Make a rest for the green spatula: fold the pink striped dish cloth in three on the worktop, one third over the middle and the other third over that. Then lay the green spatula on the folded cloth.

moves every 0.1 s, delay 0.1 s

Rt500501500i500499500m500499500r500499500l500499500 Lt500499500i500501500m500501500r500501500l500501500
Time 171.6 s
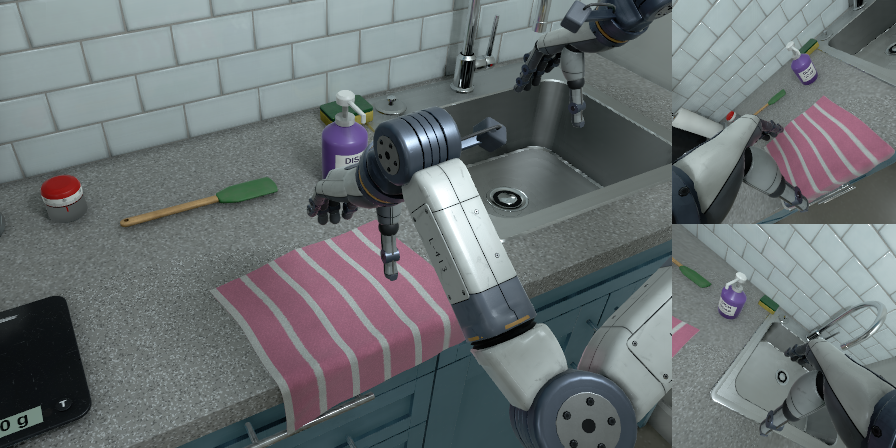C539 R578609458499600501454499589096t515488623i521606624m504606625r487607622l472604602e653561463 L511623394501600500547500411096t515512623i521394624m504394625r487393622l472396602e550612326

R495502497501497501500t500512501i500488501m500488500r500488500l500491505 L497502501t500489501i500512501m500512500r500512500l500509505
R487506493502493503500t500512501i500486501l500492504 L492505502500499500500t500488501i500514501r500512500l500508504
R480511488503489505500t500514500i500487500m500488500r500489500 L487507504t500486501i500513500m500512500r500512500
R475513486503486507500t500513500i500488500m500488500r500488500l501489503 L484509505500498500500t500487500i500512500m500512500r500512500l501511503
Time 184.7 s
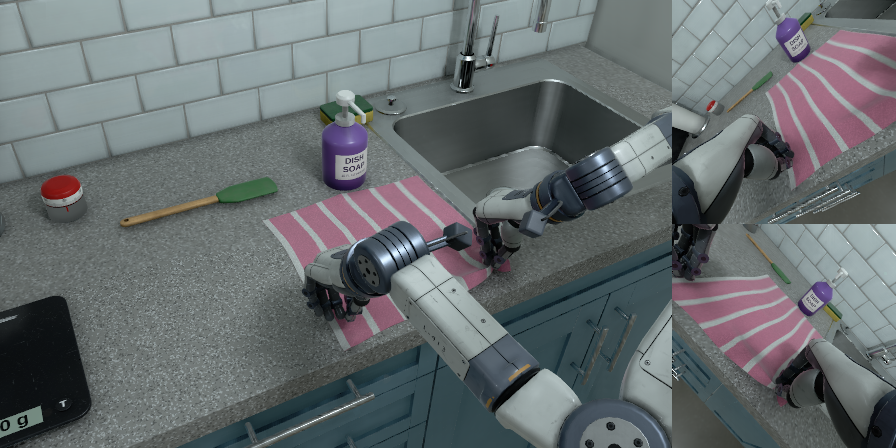C539 R558656423498600503431497572000t513538624i518549625m504548625r487547621l472550609e632607444 L507656395499600503547503412000t514457624i522448626m504450625r487449622l473447609e558616320

hold
hold
Li500503499
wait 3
Lt501497498
hold
hold
Lt500496499
L501500499502500501500t500498499i500500499m500499500r500498500l499499501
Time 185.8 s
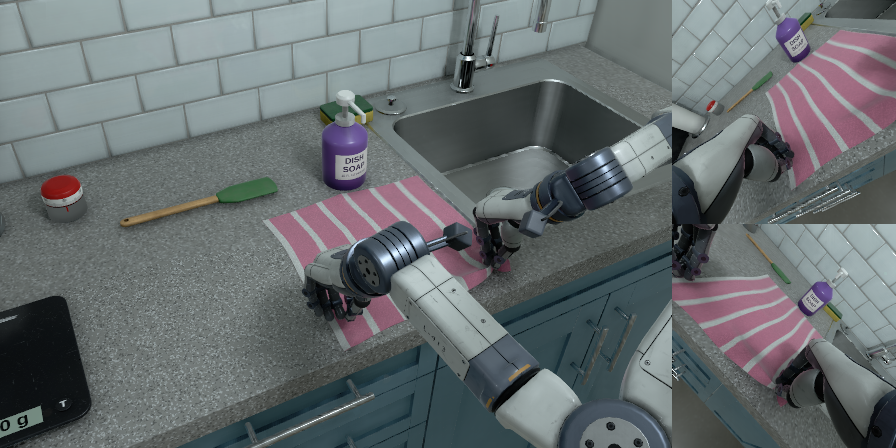C539 R558656423498600503431497572000t513538624i518549625m504548625r487547621l472550609e632608444 L507656395499600503547503412000t514458624i522449626m504450625r487449622l473447609e558616320

L503499497506500503500t500508501i501491501m500490501r500491500l498491501
L505499494510500505500t500520501i500481501m500482501r500484500l499481501
L505499492512501506500t500524500i499481500m500479500r500482500l501480500
L505500492513500507500i499485499m500485499l501488499
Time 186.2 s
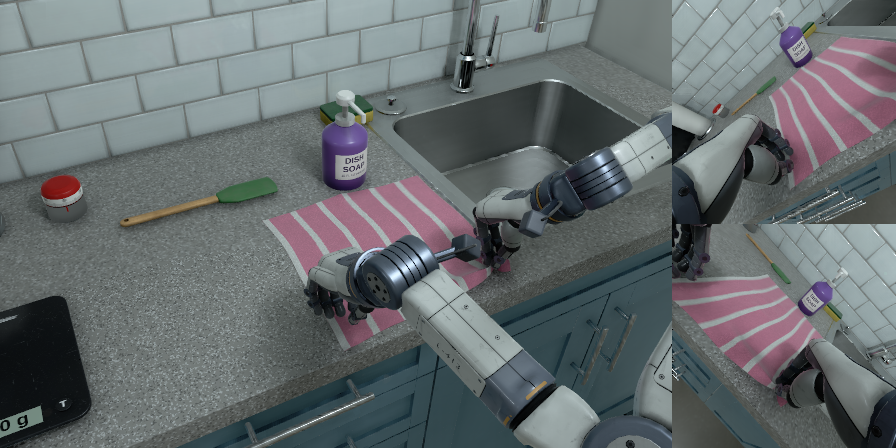C539 R558656423498600503431497572000t513538624i518549625m504548625r487547621l472550609e632608444 L508655394493599514546515412020t514471625i522435626m504437626r487437622l471433610e567621317

L505500493513500507500m500491500r500490500l501493499
L506500492513500507500t501502500
L506500492513500507500m500499500
L505500492513500507500
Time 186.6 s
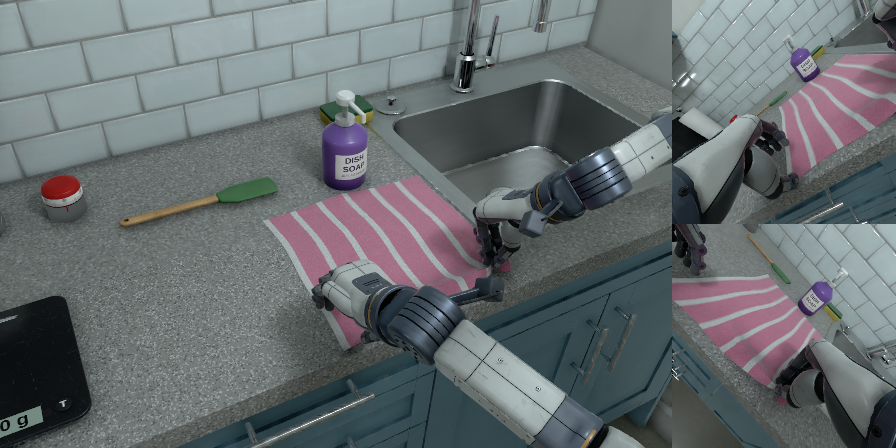C539 R558656423498600503431497572000t513538624i518549625m504548625r487547621l472550609e632608444 L510655391483593533543537418043t515482624i521425625m504424626r487424622l472423609e581628315

L505500492513500506500
L505500493512500506500
L504501495510500506500
L502500496507500504500
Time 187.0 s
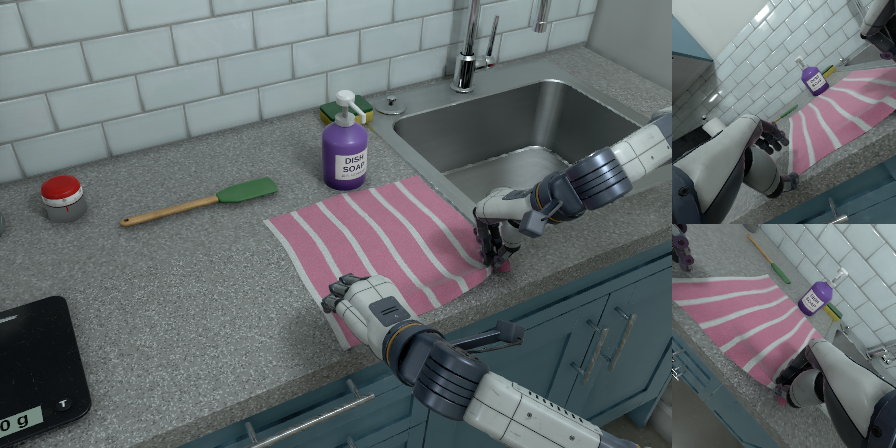C539 R558656423498600503431497572000t513538624i518549625m504548625r487547621l472550609e632608444 L512654389475584548539554425043t515482624i521424625m504425625r487424622l472422609e589632317

L501500498
L501500500501500500500
hold
hold
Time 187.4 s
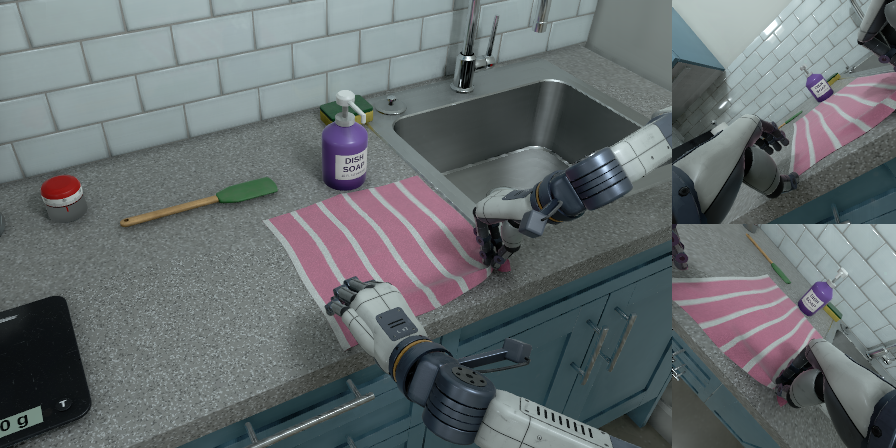C539 R558656423498600503431497572000t513538624i518549625m504548625r487547621l472550609e632608444 L512654388472580553537560429043t515482624i521424625m504425625r487424622l472422609e593635319

L500512500
L499522500
L500524500
L500520500
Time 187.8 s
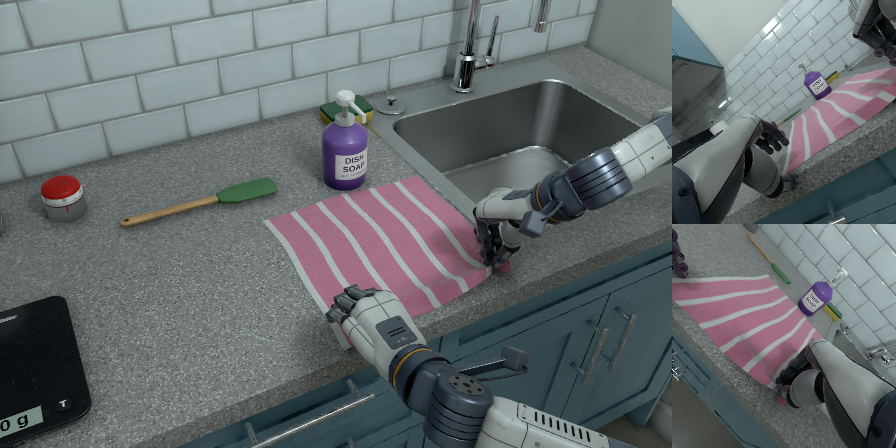C539 R558656423498600503431497572000t513538624i518549625m504548625r487547621l472550609e632608444 L512660388472580553537560429043t515482624i521424625m504425625r487424622l472422609e594637323

L500516500
L500512500
L500507500
hold
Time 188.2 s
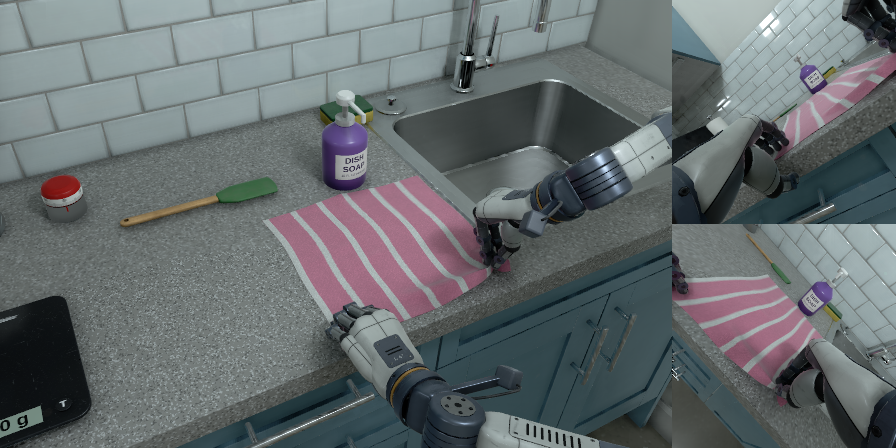C539 R558656423498600503431497572000t513538624i518549625m504548625r487547621l472550609e632607444 L512666388472580554537561430043t515482624i521424625m504424625r487424622l472422609e595639325

hold
hold
R502500496 L502502496t500495500i500505500m500505500r500506500l500505500
R504500492 L504501493e503495494
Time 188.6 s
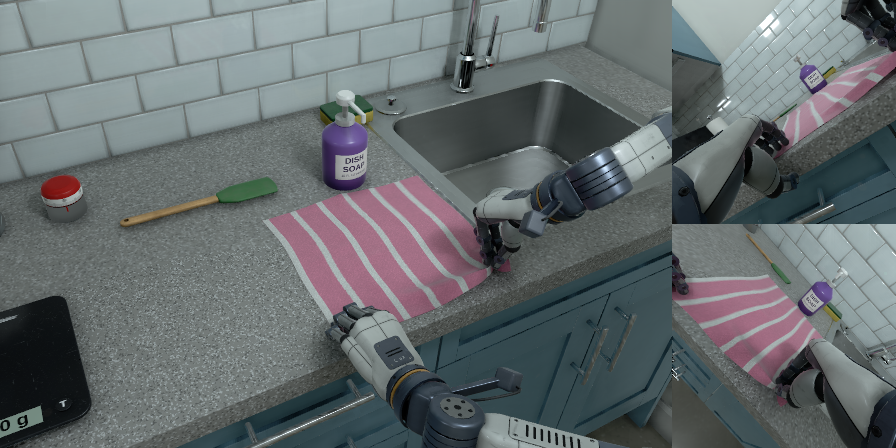C539 R558656423498600503431496572000t513538624i518549625m504548625r487547621l472550609e632608444 L512666388472579554537561430043t515482624i521424625m504424625r487424622l472423609e595639325

R505500491 L504500492t500495500r500506499l500505500
R505500491 L504500492t500496500i500506500m500505500r500506500l500505500
R504500491 L504500492t500497500m500505500r500506500l500505500
R504500491 L504500492t500497500i500506500m500506500r500505500l500505500
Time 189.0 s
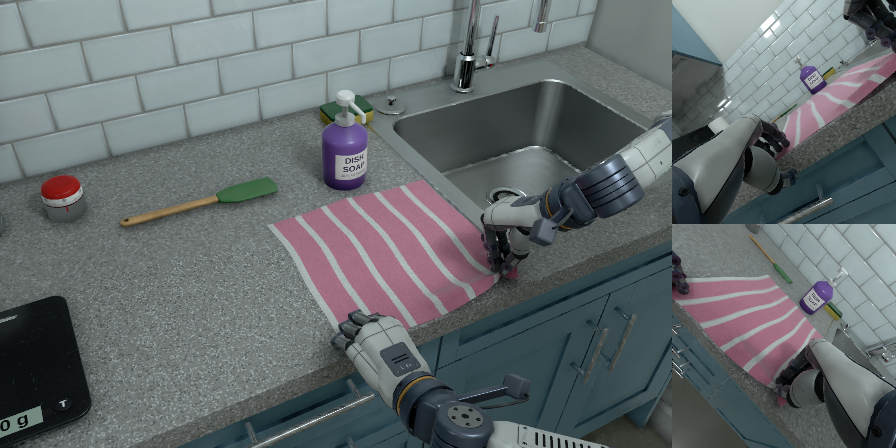C539 R560656419498600503431496572000t513538624i518549625m504548625r487547621l472550609e632608444 L514665385472579554537561430033t515476624i521428626m504427626r487432622l472430609e596637323

R503500492 L503500494t500497500i500507499m500506499r500506500l500505500
R502500495 Lt500497500i500507499m500506499r500506500l500505500
L500501499t500496500i499506499m500506499r500506500l500506500
L500500500t500496500i499505500m500505500r500507499l500506500
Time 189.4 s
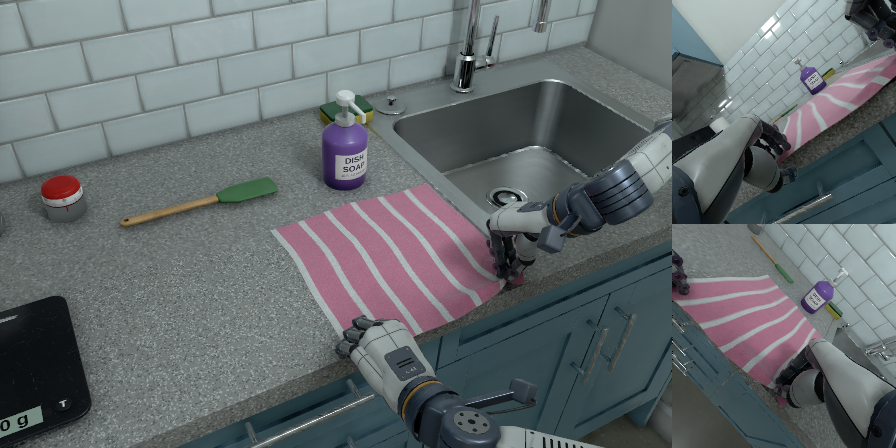C539 R561656416498600503431496572000t513538624i518549625m504548625r487547621l472550609e632608443 L515665383471579554537561430024t515472624i521434625m504433625r487438622l472437609e598636322

L499500501t500496500i500505500m500505500r500507499l501506500
L499499501t500496500i500505500m500505500r500507499l501506500
R500500500 L499498501t500496500i500506500m500505500r500507499l500506500
L499498502t500496500i500506500m500505500r501506499l500506500
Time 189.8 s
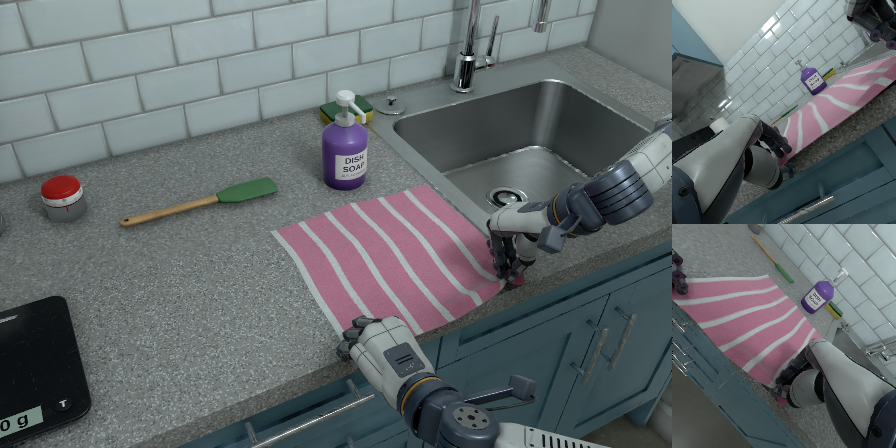C539 R561656416498600503431497572000t513538624i518549625m504548625r487547621l472550609e632608443 L515664384472580553537560430013t515467624i521439626m503439625r487445622l473444610e598636322

L499497502t500496500i500506500m501506500r501506500l500506500
L499497502t500496500i500507500m501506500r500505500
L499498502t499496500i500507499m500506500
L499499501t499495500i500508498m500506499
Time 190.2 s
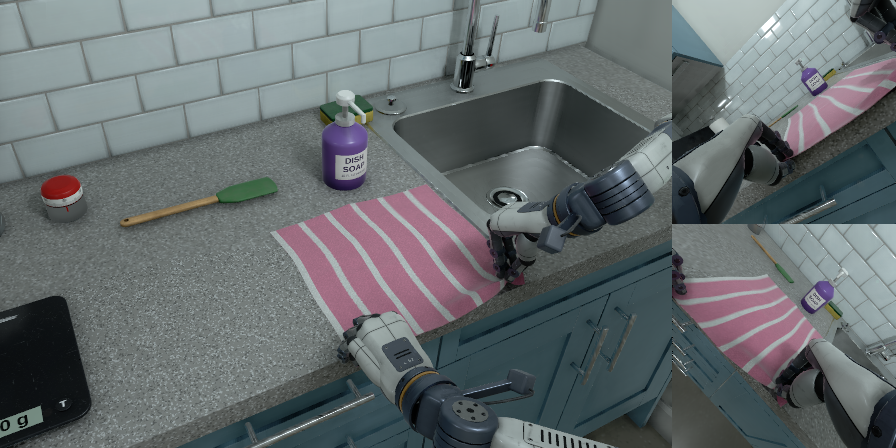C539 R561656416498600503431497572000t513538624i518549625m504548625r487547621l472550609e632608443 L514662385472580553537560429001t515462624i521447626m504447626r487453622l472451610e597636321

Lt500495500m500506500
L500499500t500494500m500506500
L500496500t500492499
L500493500t501491497m500503498
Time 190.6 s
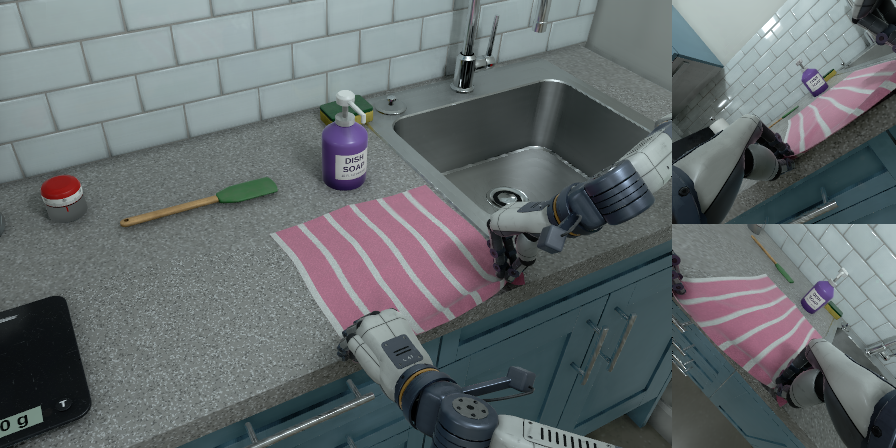C539 R561656416498600503431497572000t513538624i518549625m504548625r487547621l472550609e632608443 L514662385472580553537560429000t515461626i522449626m504450627r487453621l472451610e596636321

L500488500t502483493i498510496m501505496
L500487500t503475489i498514494m501507495
L500492500t503474489i498515494
L500497500t503475490
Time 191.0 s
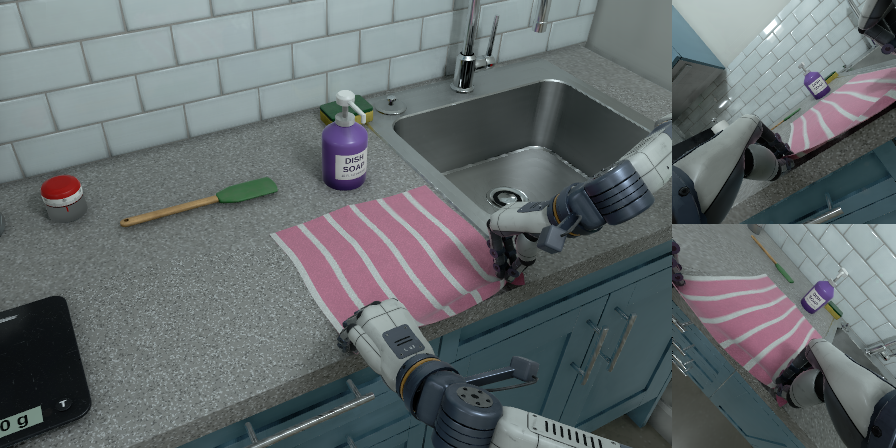C539 R561656416498600503431497572000t513538624i518549625m504548625r487547621l472550609e632608443 L514657385472580553537560429000t514460625i520449626m504451626r487453621l472451610e596634319

hold
hold
hold
hold
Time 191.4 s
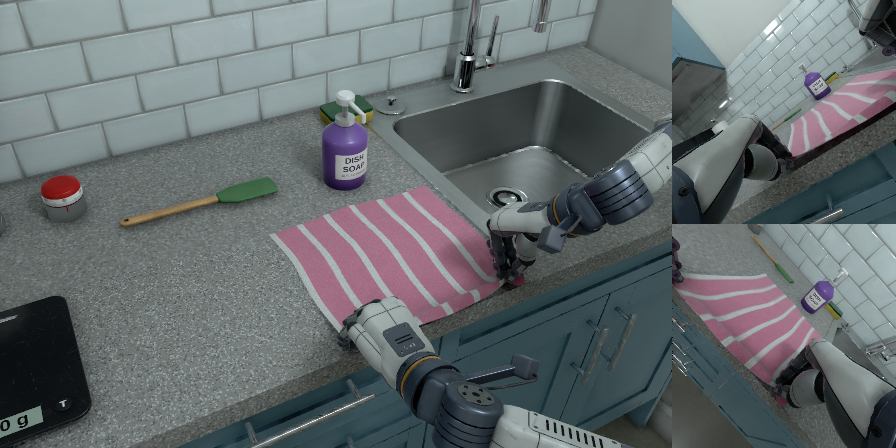C539 R561656416498600503431497572000t513538624i518549625m504548625r487547621l472550609e632608443 L514657385472580553537560429000t513460625i518449626m504451626r487453621l472451610e596634319

hold
hold
hold
hold
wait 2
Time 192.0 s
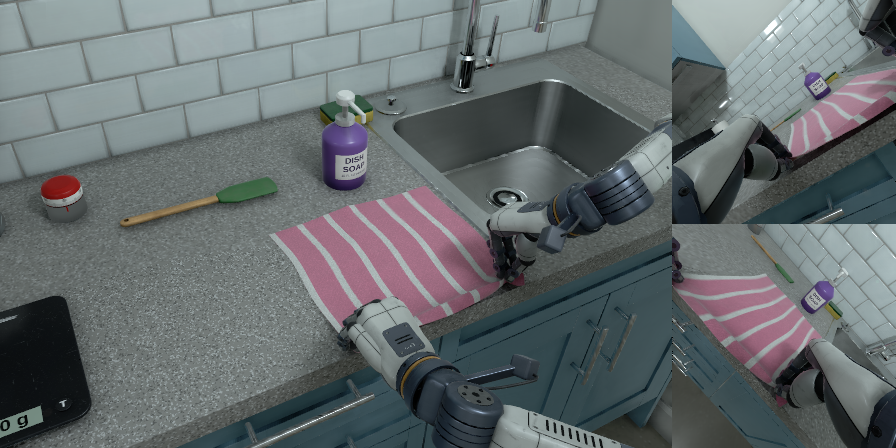C539 R561656416498600503431497572000t513538624i518549625m504548625r487547621l472550609e632608443 L514657385472580553537560429000t513460625i518449626m504451626r487453621l472451610e596634319

hold
hold
R506501490500498500500 L505500490497501499500
R512501480499497499500e500506496 L510500481495501498500
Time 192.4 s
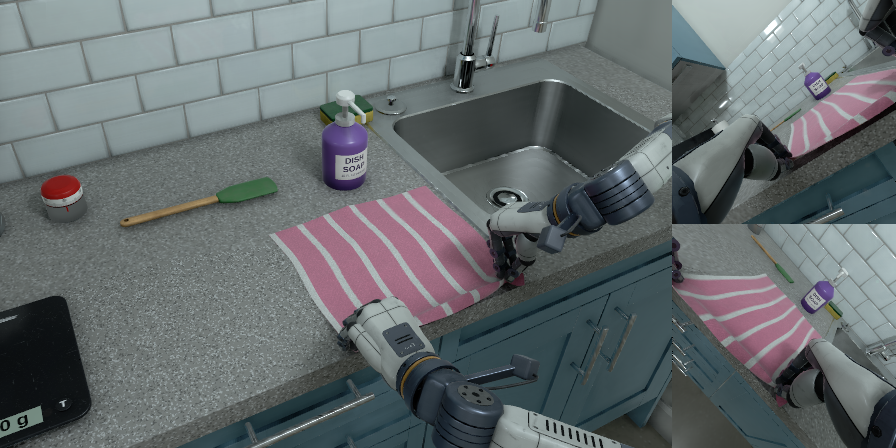C539 R562656416498600503431496572000t513538624i518549625m504548625r487547621l472550609e632608443 L514657385472580553537560429000t513460625i518448626m504451626r487453621l472451610e596634319

R514501475498496498500e500508494 L513500476494500497500
R513500477498496498500 L512500478494499496500
R509496486498498498500 L507494488492500496500
R503491497498499497500 L501487500491500495500
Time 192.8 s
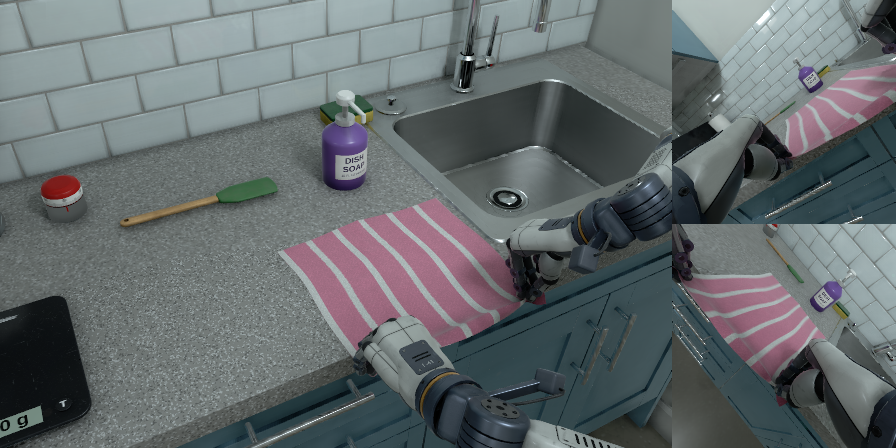C539 R567656406500600500427500568000t513538624i518549625m504548625r487547621l472550609e631611441 L520657375476586545540551424000t513460625i518449626m504451626r487453621l472451610e600629314

R496487508497500497500 L495482512490500494500e475486489
R492486515497501497500 L490481520489500494500e463490495
R489489522497502496500e499484510 L485484529489500494500e452489500
R486493527496502496500e500482511 L482489536489500494500
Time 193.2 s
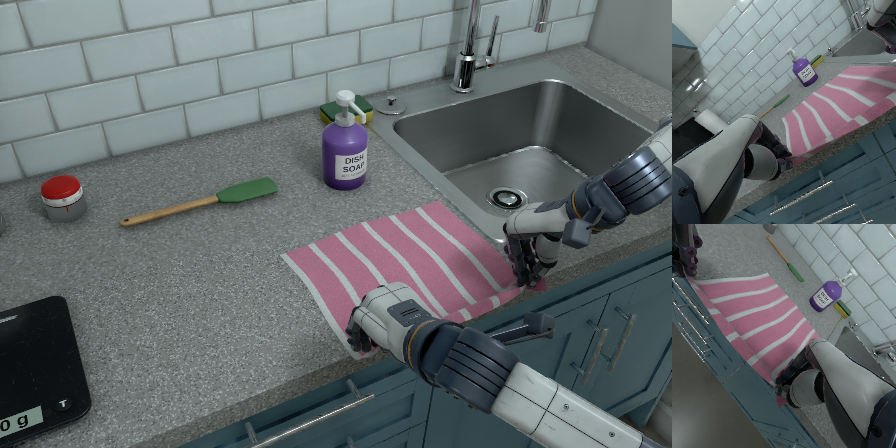C539 R565650411505600495428507569000t513538624i517549625m504548625r487547621l472550609e631606443 L516649382485595529544532416000t513460625i517448626m504451626r487453621l472451610e584622309

R484498530496501497500 L481496538489500494500
R485503529497501497500e501489507 L482501538489500494500
R486506527497502497500e499489504 L483506536490499495500
R488510524497502498500e499494502 L484511532490499495500
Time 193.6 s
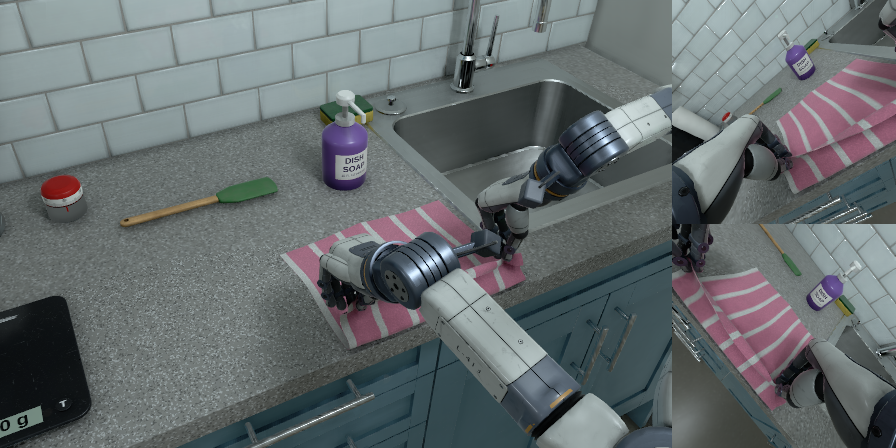C539 R559651423511599490430515570000t513538624i517549625m504548625r487547621l472550609e631601446 L508649398494599512546513412000t513460625i517448626m504451626r487453621l472451610e560614317

R491512518497501498500 L488514524491500495500
R493513514498501498500 L491516518492500496500
R495513509498501498500 L494516513493500497500
R496512507 L495514510494500497500
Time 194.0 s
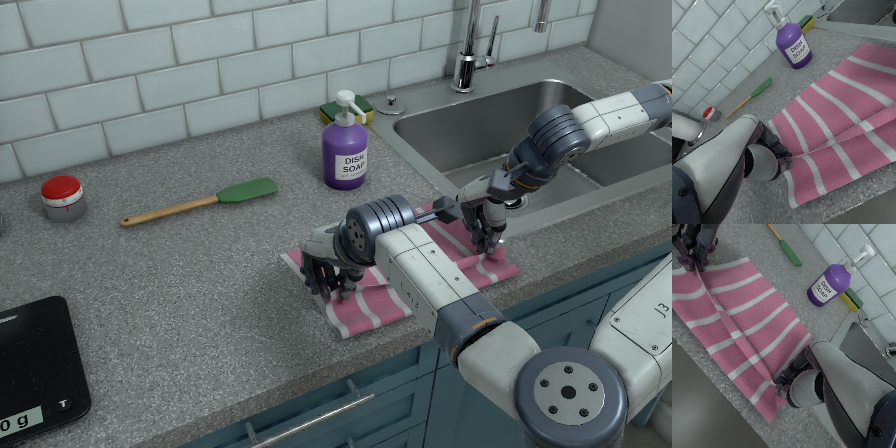C539 R556655429513598486432519571000t513538624i517549625m504548625r487547621l472550609e630601446 L505655405500600500546500411000t513460625i517448626m504451626r487453621l472451610e548607324

R498507504499501499500 L497508505496500498500
hold
L500500500
hold
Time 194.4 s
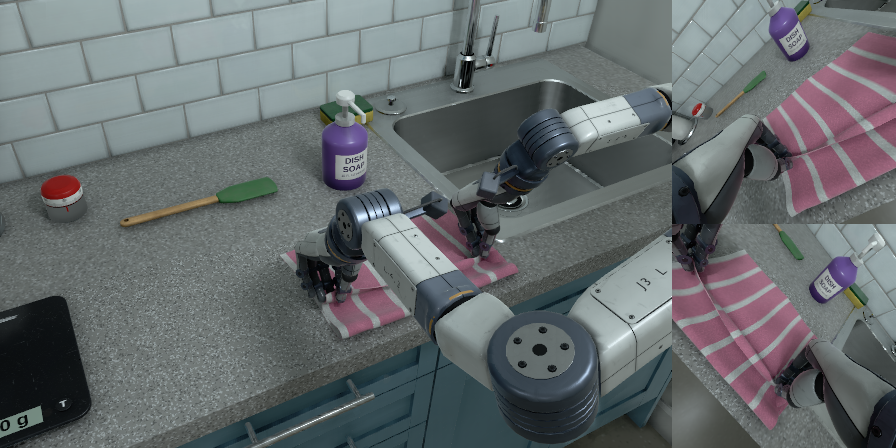C539 R555658431515598484433521571000t513538624i517549625m504548625r487547621l472550609e630602445 L504658407502600495546494411000t513460625i517448626m504451626r487453621l472451610e543602329

hold
Rt505523491i502487495m500495497 Ll500499500
Rt504513495i503495498m500503499r499507501l499506502 Lt504486494i503507497m500499498r500493501l499494501
Rt503495499i502512501m500516501r499515501l498516502 Lt503506499i503491500m500487500r499485501l498485501
Rt502482500i501522501m500521501r500522501l500522500 Lt502520500i502480500m500475501r499477501l499476500
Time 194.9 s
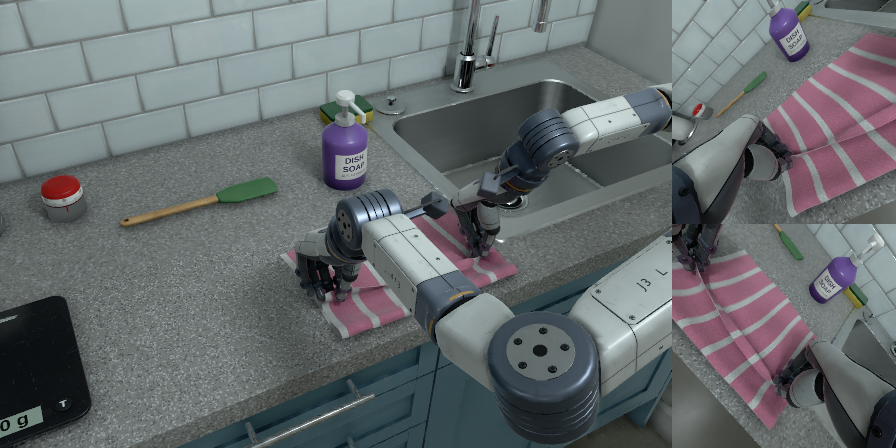C539 R555658431515598485433521571000t514539624i520550625m504551625r487551622l471553610e630602445 L504658407502600495546494411000t514459624i520447626m504448625r487449622l472447610e543602329

Rt501478501i500524499m500515500r500521500l502518499 Lt501523500i501478499m500480500r501484500l501482499
Rt500485501i501515499m500512500r501513499l502511499 Lt500516500m500488499r501490499l501491499
Rl501506499 Li500495500r501494499l501494499
Rt500499500i500501500 Lt500501500
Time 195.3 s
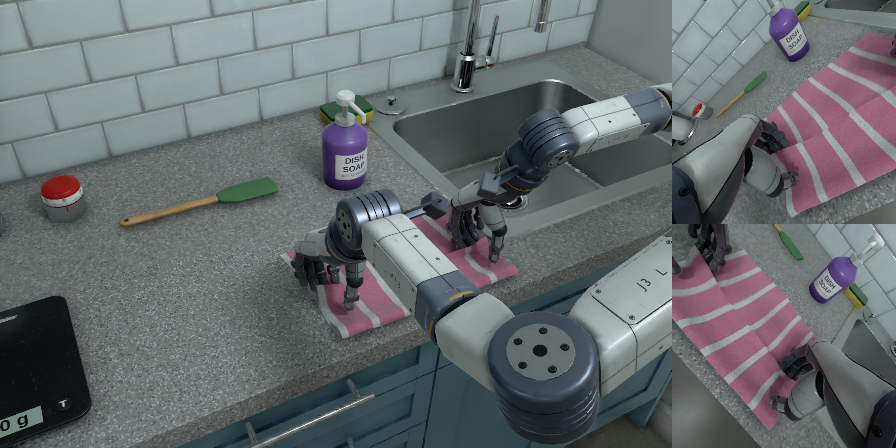C539 R555658431515598485433521571038t515520625i521574625m504572625r487574622l472575610e630602445 L504658407502600495546494411040t515480624i521425625m504426625r487429622l472427610e543602329

Lr500497500
hold
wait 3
R499500501502500502500 L499500501
R499500502503500503500 L499500502501500500500
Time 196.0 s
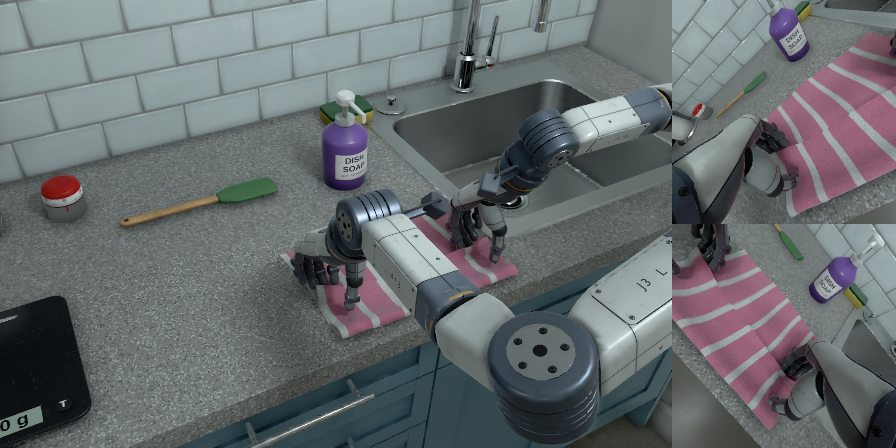C539 R555658431514598485433521571040t515519624i521574625m504574626r488575621l472577609e630602445 L504658407502600495546494411040t515481624i521426626m504425625r488425622l472423609e543602329

R499500503503500503500 L499500503
R499500502503500503500 L499500503501499501500
R499500502503500503500 L498500503
R499500503503500503500 L498500503501500500500
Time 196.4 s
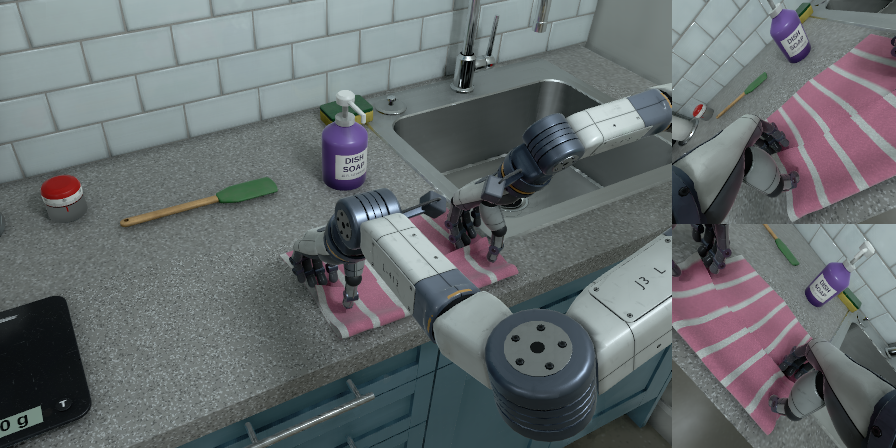C539 R554658432510599489432515572040t515519624i521574625m504574626r488575621l472577609e631602446 L503658408502600496546496412040t515481624i521426626m504425625r487425622l472423609e543602329

R498500503503500503500 L498500503502500500500
R498500503503500502500 L499500503
R499500503503500502500 L498500503501500501500
R499500503503500503500 L498500503
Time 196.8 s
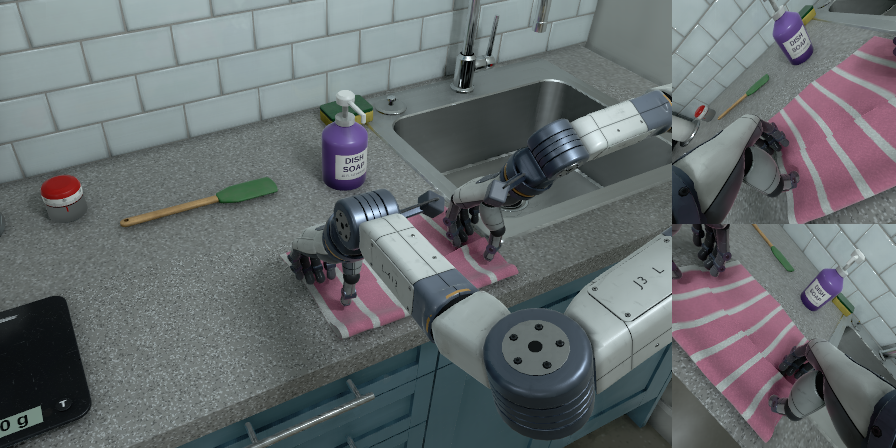C539 R554658433506600494431509572040t515519624i521574625m504574626r488575621l472577609e631602446 L502658410502600498547498412040t515481624i521426626m504425625r487425622l472423609e543602330

R499501503503500503500 L498500503501500501500
R498500504503500503500 L498500504
R497500506502500502500 L497500507
R495500510502500502500 L494500511
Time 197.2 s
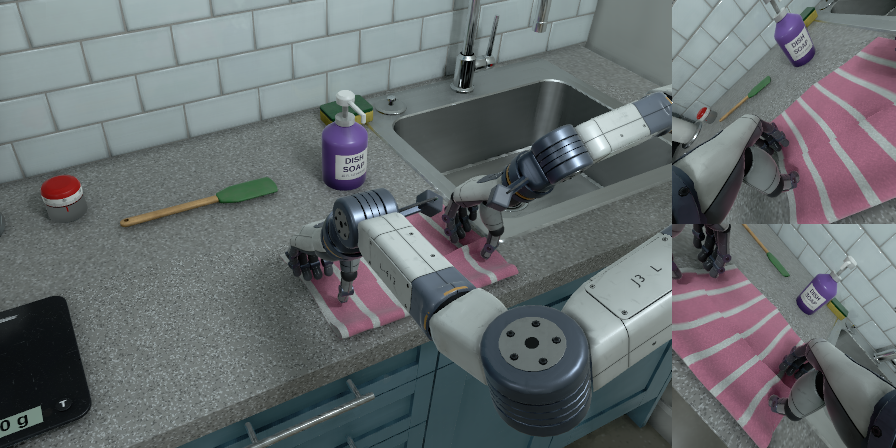C539 R553658435502600498431502572040t515519624i521574625m504574626r488575621l472577609e632602447 L501658411500600499547499412040t515481624i521426626m504425625r487425622l472423609e542602331

R492500516 L491500515501500500500
R489500521 L489499519
R488498523 L488498520500500500500
R489496525499499501500 L488496520
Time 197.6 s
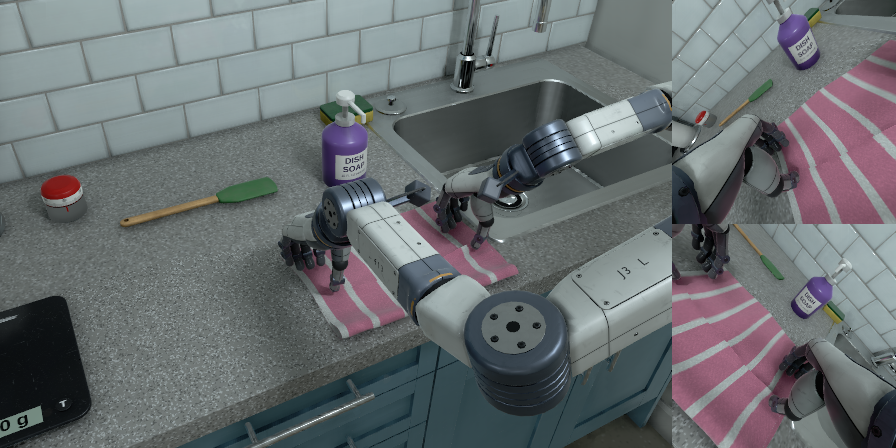C539 R549658442500600500431500572040t515519624i521574625m504574626r488575621l472577609e631601447 L498658418500600500546500411040t515481624i521426626m504425625r487425622l472423609e540604337

R489492530498499502500 L486492520
R488488535497499502500 L485489521499500500500
R488488534497499501500 L486489520
R490490527498499501500 L489491516499500500500
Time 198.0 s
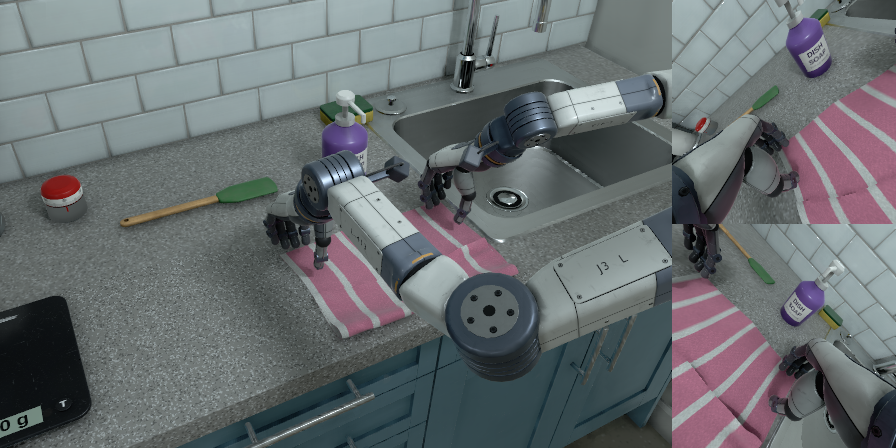C539 R544654456499600496430502571040t515519624i521574625m504574626r488575621l472577609e630597446 L491654428501600498546498411040t515481624i521426626m504425625r487425622l472423609e538610353

R494494515499500501500 L494495509
L498498503
hold
hold
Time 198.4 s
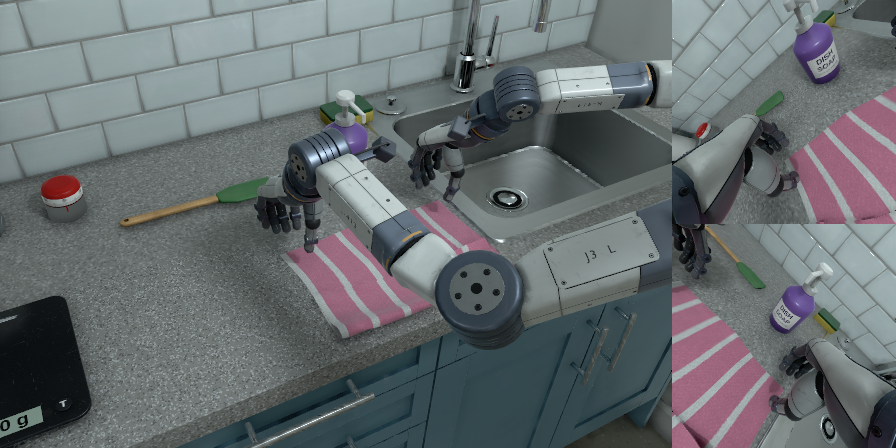C539 R542652462498600495430503571040t515519624i521574625m504574626r488575621l472577609e628596445 L489653432501600498546497411040t515481624i521426626m504425625r487425622l472423609e537610357

R499509502499496501500 L499508502
R499516504498493502500 L499516504
R499518504498493502500 L500518505
R499515503499495502500 L500515503
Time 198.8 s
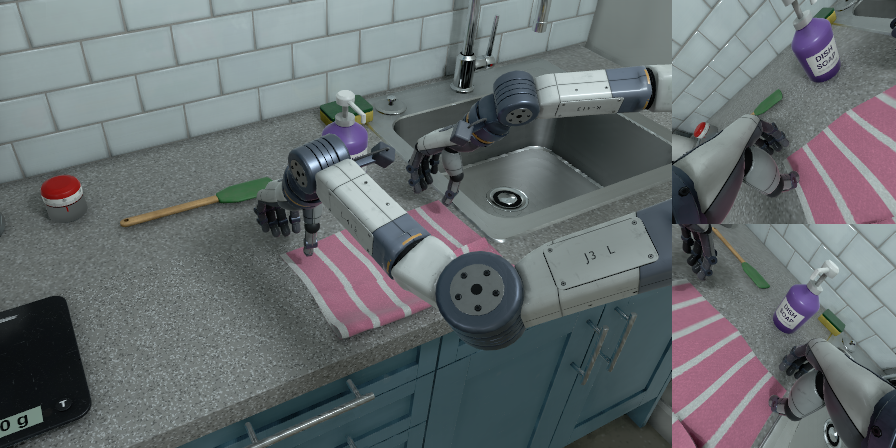C539 R541655463497600493426502567040t515519624i521574625m504574626r488575621l472577609e629598445 L489656432501600498546498411040t515481624i521426626m504425625r487425622l472423609e538611358

R500513501500497501500 L500513501
R500511501 L500512501
R500508500 L500507501
hold
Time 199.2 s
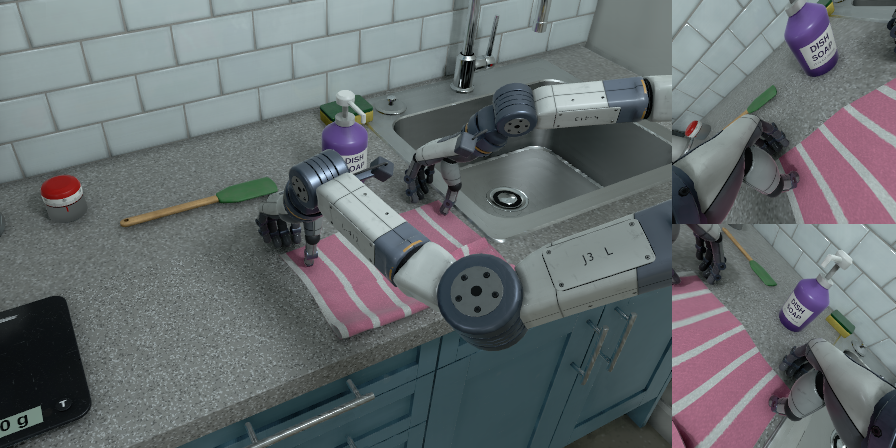C539 R541660464495600493422501563039t515519624i521574625m504573624r488575621l472577609e629601444 L489661433501600498546498411040t515481624i521426626m504425625r487425622l472423609e539613359

Rm500502501
Rm500503502
Rt500506500i500495500m500498502r500496500l500494500 L500504499t500495500i500505500m500504500r500505500l500506500
R501505499t500505500m500497501
R502505498t500505500i500495500m500497501r500496500l500494500 L501505498t500495500i500506500m500504500r500505500l501506500
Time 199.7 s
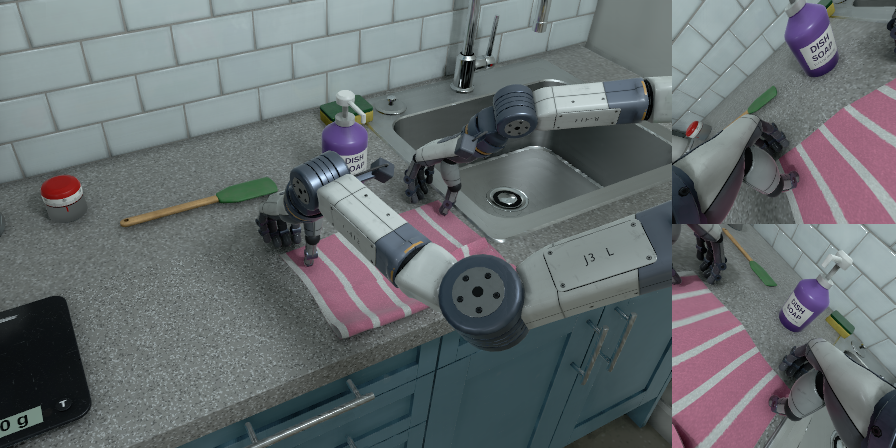C539 R541660464495600493422500563038t515520624i521573625m504572624r488574621l472575609e629601444 L489661434500600499546499411038t515480624i521427626m504426625r487426622l472424609e539613359

R503505497t500504500i500495500m500496501r500496500l500495500 L502505497t499496500i500507499m500504500r500505500l501505500
R504505497t500504500i500495500r500496500l500495500 L502505496t499496500m500504500r500505500l500505500
R504505497t500504500i500495500m500496501r500496500l500495500 L502505495t500496500i500507499m500504500r500505500l500505500
R504505497t500505500i500495500m500495500r500496500l500495500 L502504495t500496500i500504500m500504500r500505500l500505500
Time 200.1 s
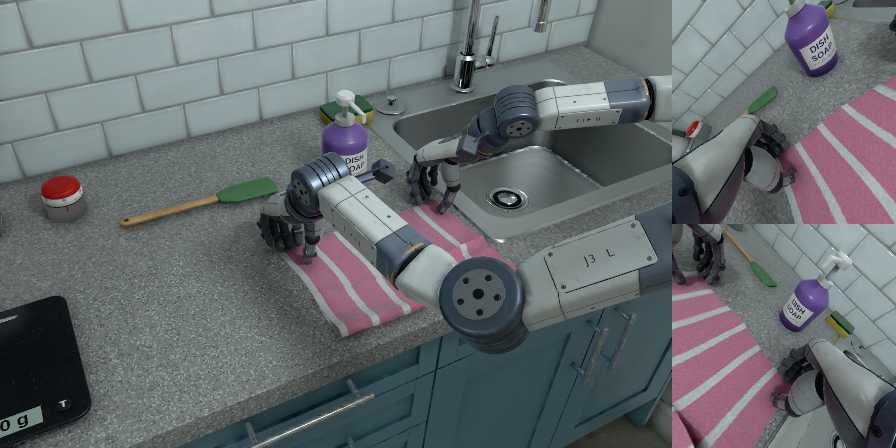C539 R541660463495600494422500563027t515526625i521566625m504570625r488568621l472568609e630601445 L489661433500600499546499411027t515474624i521432625m504432625r488433622l473432609e539613358

R504505497t500505500i500495500r500496500l500495500 L501504496t500497500i500504500m500504500r500505500l500505500
R504505497t500504500i500495500m500496500r500496500l500495500 L501504496t500497500i500504500m500504500r500505500l500505500
R504505498t500505500i500495500m500496501r500496500l500495500 L502504496t500497500i500505500m500504500r500505500l500505500
R504505498t500504500i500494500m500496501r500496500l500495500 L502504496t500497500i500505500m500504500r500505500l500505500
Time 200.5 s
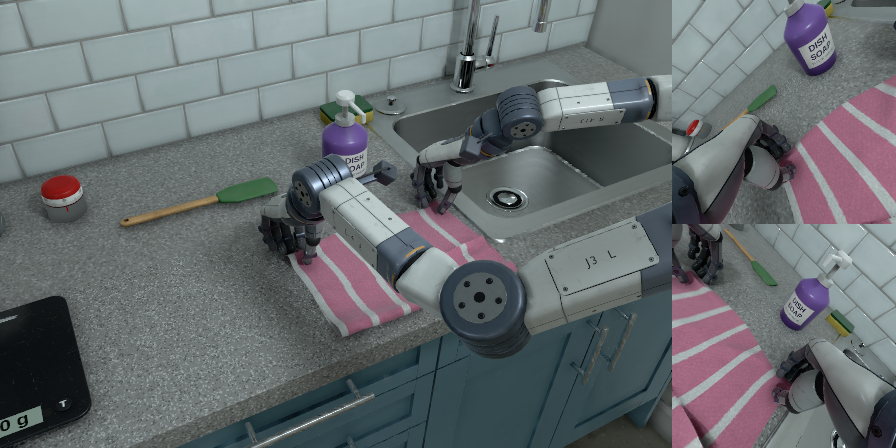C539 R542660462495600493422501563015t515533624i521559626m504565625r488562621l472560609e632601447 L490661432500600499546499411017t515468624i521436625m504438625r487441622l472440609e539613356

R504505498t500505500i500494500m500496501r500496500l501495500 L502504496t500496500i500506500m500504500r500505500l500505500
R504505497t500505500i500494500m500496501r500496500l501495500 L502505496i500506499m500504500r500505500l500505500
R504505497t500505500i500494499m500496500r500496500l500495500e504506501 L502505496t500496500i500507499m500505500r500505500l500505500
R504505498t500505500i500493498m500495500r500496500l500495500 L502505495t499496500i500507499m500505500r500505500l500505500
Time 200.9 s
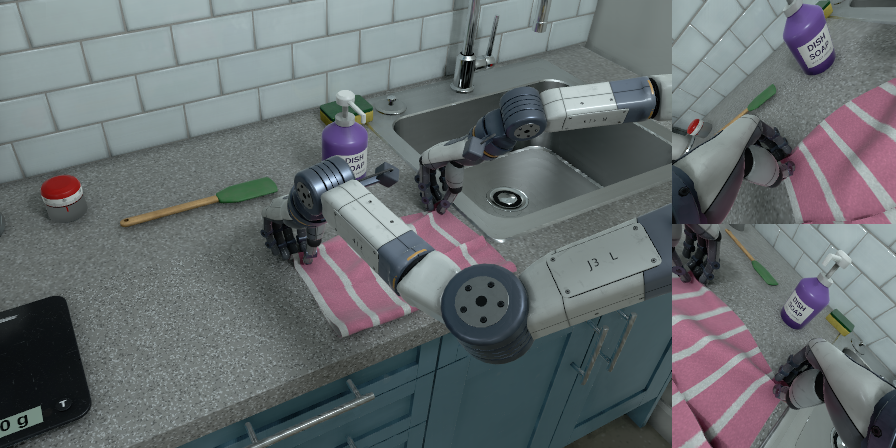C539 R543660461495600493422501563004t515538625i521553626m504560625r488557621l473554609e633602448 L490661431500600499546499411008t516464624i521441626m504443625r487447622l472446609e539613355

R504505498t499506500r500495500l500496500 L502504495t499496500i500505500m500505500r500505500l501504500
R503505498t500506500i500496499m500496501r500495500 Lt499497500i500505500m500505500
Rt500506499i499498499m500496500r500495500 L501504498t500496500i500506500m500505500
R502504500t500505499m500495500r500495500 L501504498t500495500i500507499m500505500
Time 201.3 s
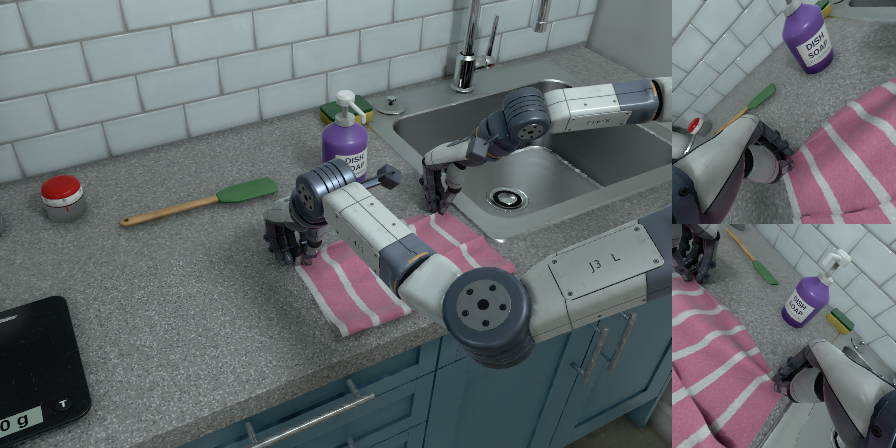C539 R544660461495600493422501563000t515542625i522552626m504556625r488552621l472549609e634603449 L491661430500600499546499411000t515461624i521445626m504448625r487452622l473450609e539613354

R502501500t500502499m500495500 L501500498t500494500i500507498
R501496500t500502499m500495500 L501494498t500493498m501503499
R501490500m500494499 L500487500t501484494i499511496m501505497
R500485500t501511496i500496498m501498498 L500483500t502477490i498515494m501508496
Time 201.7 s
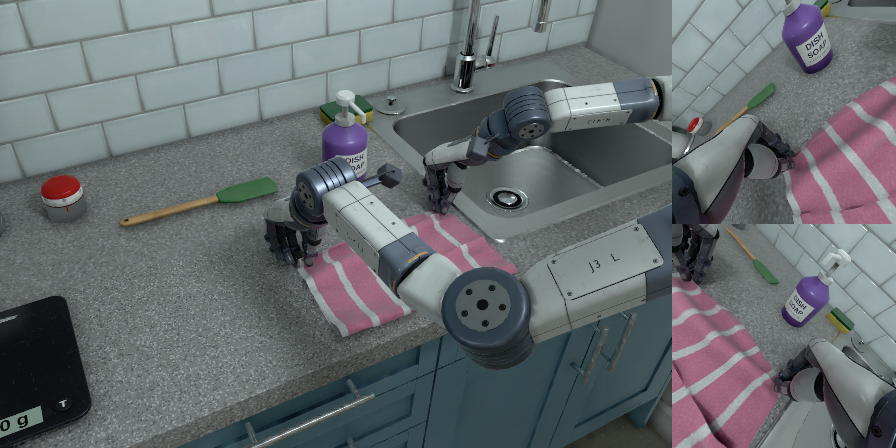C539 R544659460496600492422502563000t514540626i520548625m503551626r488547622l472549609e634601450 L491660429501600498546498411000t516461626i522448626m504450627r487453622l473451609e539612353

R500490500t502520493i500492497m501496497 L500489500t502474489i498516494m501508496
Rt503527489i499489495m501494496 L500496500
hold
hold
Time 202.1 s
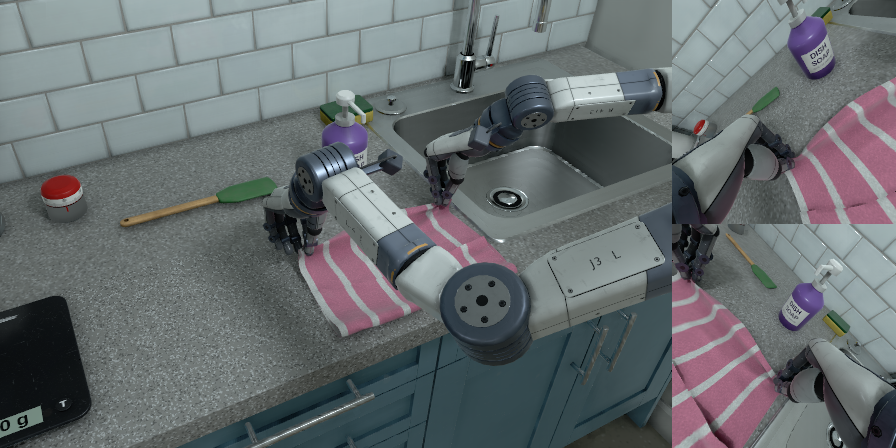C539 R544656460496600492423502563000t514542625i522548625m504552626r488547621l472549609e634600450 L491656429501600498546498411000t516461625i523449626m505452626r487453622l473451609e538611353

hold
hold
hold
hold
hold
hold
hold
hold
Rt504524490
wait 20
